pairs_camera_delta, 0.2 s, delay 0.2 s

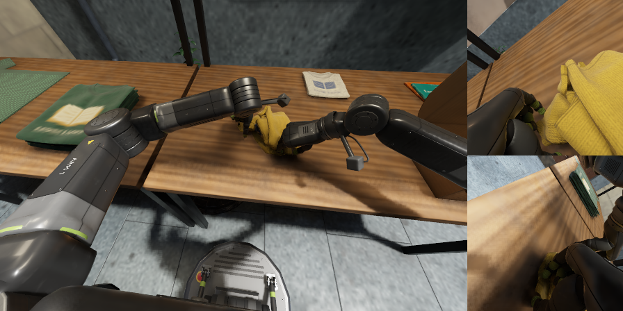R 180 -14 511, 5 34 94, -99 -8 8, 18, tips 15 23 124, 15 69 125, 6 43 74, -10 41 66, -21 39 60. L 39 -109 580, 2 57 82, 6 82 -57, 43, tips 15 -7 125, 15 -87 125, 6 -43 74, -10 -40 66, -21 -39 60. Base. Camera 1251, -2 -57 -82

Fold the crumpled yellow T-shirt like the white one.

R: position x=+1 y=+3 z=+3 rotation rx=+0.0 ry=+0.1 rz=+0.0 grip=+1 thumb thumb_x=+0 thumb_y=+0 thumb_z=+0 index index_x=+0 index_y=+1 index_z=+0 middle middle_x=+0 middle_y=+0 middle_z=-1 ring ring_x=+0 ring_y=+0 ring_z=+0 little little_x=+0 little_y=+0 little_z=+0 | L: position x=+1 y=+3 z=+3 grip=+1 thumb thumb_x=+0 thumb_y=+1 thumb_z=+0 index index_x=+0 index_y=+0 index_z=+0 middle middle_x=+0 middle_y=-1 middle_z=+0 ring ring_x=+0 ring_y=+0 ring_z=+0 little little_x=+0 little_y=+0 little_z=+0 | base forward=+0 left=+0 turn_left=+0.0
